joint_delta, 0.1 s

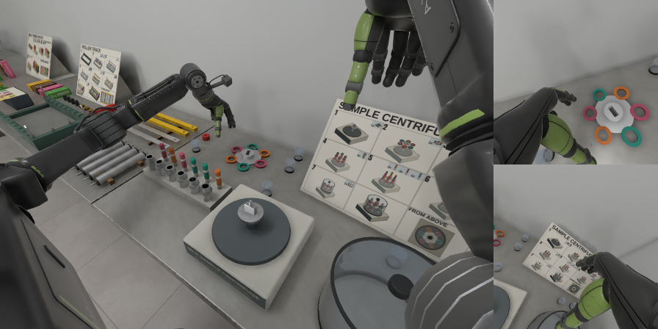R joints 132 34 -85 70 -89 99 -144, 520 -211 422, 0 0 -100, 100 0 0, 96, tips 15 -12 123, 21 106 124, 4 106 125, -13 107 122, -28 104 102. L joints 82 33 -58 59 60 -84 47, 663 267 115, -11 -29 -95, -91 -36 21, 96, tips 15 12 123, 24 -105 124, 6 -106 125, -10 -40 66, -21 -39 60. Torso joints 330. Base. Camera 164 -307 550, 57 54 -62, 67 -74 -3

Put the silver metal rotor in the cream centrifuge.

R501499500498500501499500 L538435443472448505518500t500500500i500500500r499500501l500500500 T499 B500500500
